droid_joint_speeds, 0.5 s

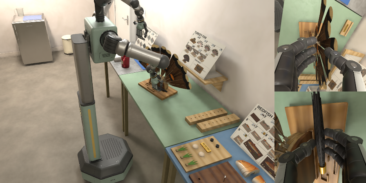R joints 71 27 -109 100 -51 -45 -45, 527 -86 83, 44 3 -90, -85 -31 -43, 16, tips 0 -17 144, 23 16 147, 0 16 147, -23 15 147. L joints 140 36 -118 126 -73 21 12, 472 185 467, 23 7 -97, 93 29 24, 15, tips 0 17 145, 23 -16 146, 0 -16 147, -23 -16 146. Torso joints 936. Base. Camera -281 -1557 1120, 31 78 -54, 93 -36 1

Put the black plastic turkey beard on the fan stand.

[-0.06, -0.23, 0.07, -0.07, -0.21, -0.11, 0.21, 0.99, 0.000, 0.000, 0.000, 0.000, 0.000, 0.000, 0.000, 0.000, 0.000, 0.000, 0.000, 0.000, 0.00, 0.00, 0.00, 0.00, 0.00, 0.00, 0.00, 0.88, 0.000, 0.000, 0.000, 0.000, 0.000, 0.000, 0.000, 0.000, 0.000, 0.000, 0.000, 0.000, 0.000, 0.000, 0.000, 0.000]
